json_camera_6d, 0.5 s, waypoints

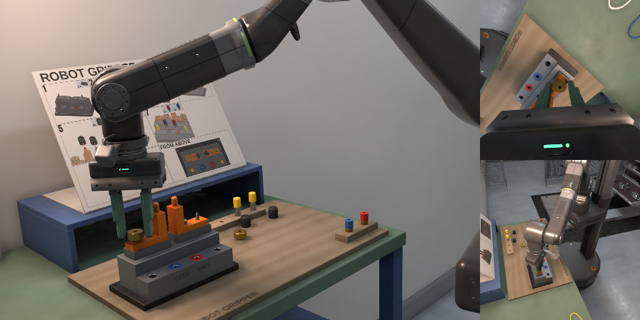R -170 111 926, 6 97 25, -100 5 5, 32. Base. Camera 1308, -6 -97 -25
{"arm": {"position": [-0.170, 0.111, 0.926], "rotation": [-0.032, 0.248, -0.968, -0.998, 0.052, 0.046], "gripper": 0.032}, "base": [0.000, 0.000, 0.000]}

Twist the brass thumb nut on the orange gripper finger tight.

{"arm": {"position": [-0.170, 0.111, 0.926], "rotation": [0.867, 0.068, -0.493, -0.494, 0.245, -0.834], "gripper": 0.032}, "base": [0.000, 0.000, 0.000]}
